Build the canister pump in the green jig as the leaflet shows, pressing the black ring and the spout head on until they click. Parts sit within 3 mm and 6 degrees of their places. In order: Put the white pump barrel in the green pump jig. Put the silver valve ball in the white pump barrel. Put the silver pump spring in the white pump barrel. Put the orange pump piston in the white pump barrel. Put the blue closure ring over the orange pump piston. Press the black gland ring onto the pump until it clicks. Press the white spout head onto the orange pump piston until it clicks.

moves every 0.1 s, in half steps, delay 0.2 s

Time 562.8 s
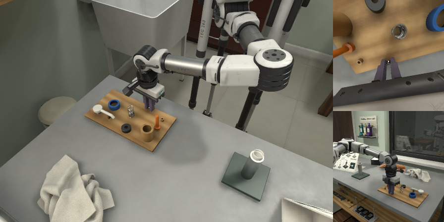C549 R488666396500600501419499559013e570592362

R501460498
R504452497
R508442493
R514434485
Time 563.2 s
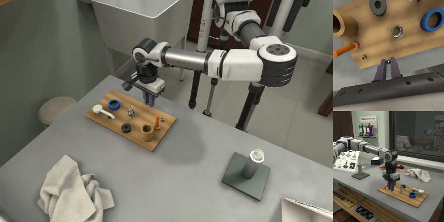C549 R488659396499600501419499559013e571589363

R529434470
R544438457
R559454444
R569468438
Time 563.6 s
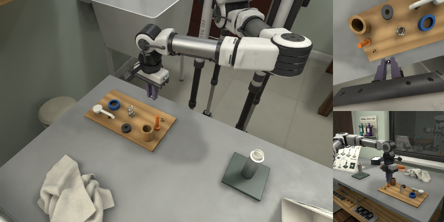C549 R493646391499600501419499559013e577582364

R572478435
R572480435
R573480434
R574478432
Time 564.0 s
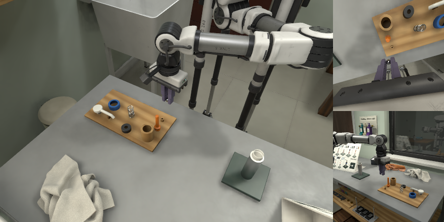C549 R509638377499600501419499559013e599580371

R572478431
R570478432
R571480435
R571480435
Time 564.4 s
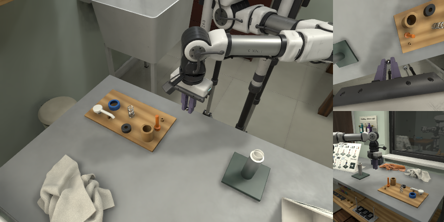C549 R522634364499600501419499559013e610581377

R573482434
R573484434
R572486435
R573488438
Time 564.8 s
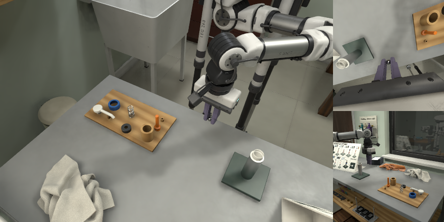C549 R539630349499600501419499559013e622582385

R572488440
R571490442
R567492446
R561500454
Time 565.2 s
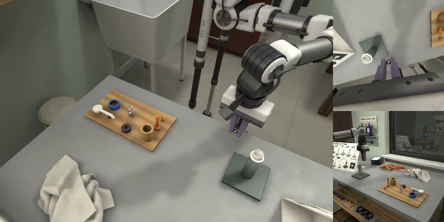C549 R555627336499600501419499559013e627583389

R549514464
R536526473
R519532485
R506532492
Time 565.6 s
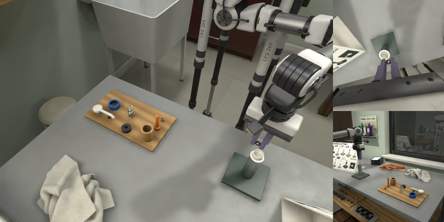C549 R565630328499600501419499559013e629585391

R502524496
R500514500
R500506500
hold
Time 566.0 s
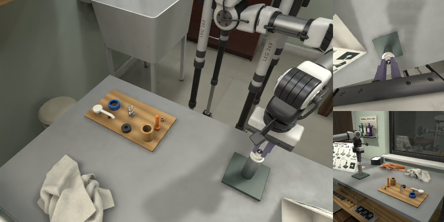C549 R566635327499600501419499559013e629587391

hold
hold
R500500500500500500523
hold
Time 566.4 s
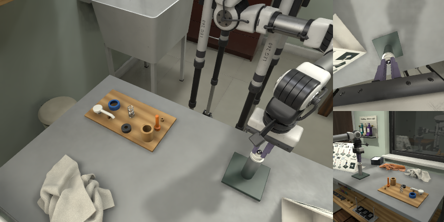C549 R566635327499600501419499559013e629587391

hold
hold
hold
hold
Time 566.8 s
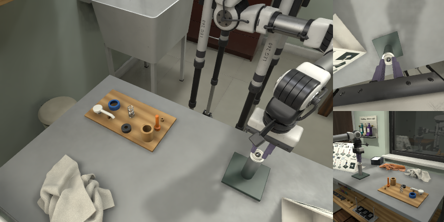C549 R566635327500600501419499559034e629587391

hold
hold
hold
hold
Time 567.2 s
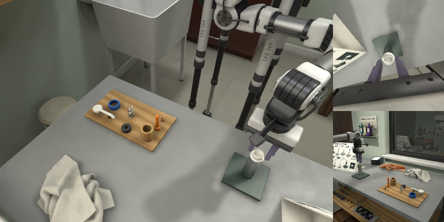C549 R566635327499600501419499559036e629587391

hold
hold
R500492500
R499484502
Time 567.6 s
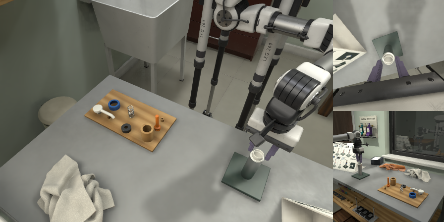C549 R566635327499600501419499559036e629587391

R490476506
R475474514
R454482530
R436496544
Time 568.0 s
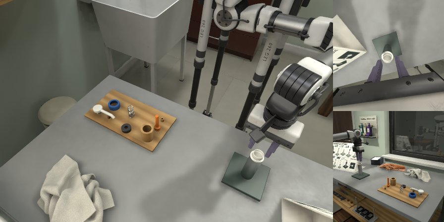C549 R564631328499600501419499559036e628585391

R418504553
R409506557
R405508560
R405506560
